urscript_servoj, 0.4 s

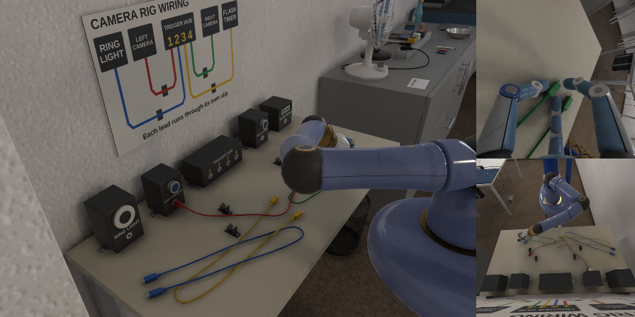R joints -41 90 -76 114 62 42 110, 419 -267 800, -17 -69 -70, -93 -12 35, 28, tips 0 -21 145, 20 11 147, -19 13 146. Torso joints 499. Base. Camera 72 730 1456, 53 -66 -54, -80 -60 -5
servoj([-0.7202, 1.5678, -1.3303, 1.9852, 1.0810, 0.7281, 1.9226])
rq_move(204)
set_thumb([0.000, -0.021, 0.145])
set_index([0.020, 0.011, 0.147])
set_middle([-0.019, 0.013, 0.146])
set_torso([0.499])
set_base([0.000, 0.000, 0.0000])

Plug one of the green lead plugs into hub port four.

servoj([-0.7157, 1.5769, -1.3182, 1.9773, 1.0845, 0.7276, 1.9286])
rq_move(219)
set_thumb([0.000, -0.017, 0.147])
set_index([0.016, 0.009, 0.147])
set_middle([-0.016, 0.009, 0.146])
